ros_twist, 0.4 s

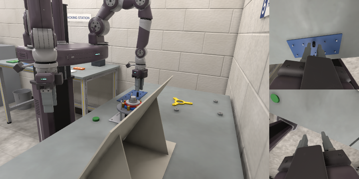R 295 -326 147, 0 0 -100, 70 -72 0, 50. L 308 271 64, -1 0 -100, -18 -98 1, 24. Base. Camera 842 -679 409, -49 82 -31, 85 52 4

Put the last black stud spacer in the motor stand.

right_twist: {linear: {x: 0.000, y: 0.000, z: 0.000}, angular: {x: 0.00, y: 0.00, z: 0.00}}
right_gripper: {position: 0.050}
left_twist: {linear: {x: 0.000, y: 0.002, z: -0.038}, angular: {x: 0.00, y: 0.00, z: 0.00}}
left_gripper: {position: 0.024}
cmd_vel: {linear: {x: 0.000, y: 0.000}, angular: {z: 0.000}}
